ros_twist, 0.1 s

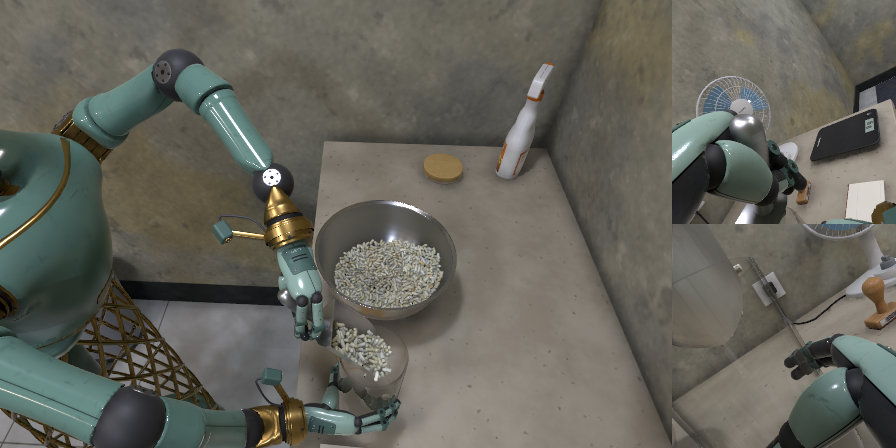R 560 -103 66, 58 79 -20, 81 -59 1, 81, tips 13 -18 99, 18 89 103, 3 88 106. L 466 -114 242, 6 -42 -90, -53 76 -39, 0, tips 12 -44 100, 17 -33 102, 4 -40 104. Camera 522 -409 771, -3 68 -73, 100 5 0

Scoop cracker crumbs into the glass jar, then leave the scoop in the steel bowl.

right_twist: {linear: {x: 0.000, y: 0.000, z: 0.000}, angular: {x: 0.00, y: 0.00, z: 0.00}}
right_gripper: {position: 0.079}
right_thumb: {thumb_x: 0.000, thumb_y: 0.000, thumb_z: 0.000}
right_index: {index_x: 0.000, index_y: 0.000, index_z: 0.000}
right_middle: {middle_x: 0.000, middle_y: 0.000, middle_z: 0.000}
left_twist: {linear: {x: 0.022, y: -0.010, z: 0.001}, angular: {x: 0.06, y: 0.20, z: 0.09}}
left_gripper: {position: 0.000}
left_thumb: {thumb_x: 0.000, thumb_y: 0.000, thumb_z: 0.000}
left_index: {index_x: 0.000, index_y: 0.000, index_z: 0.000}
left_middle: {middle_x: 0.000, middle_y: 0.000, middle_z: 0.000}
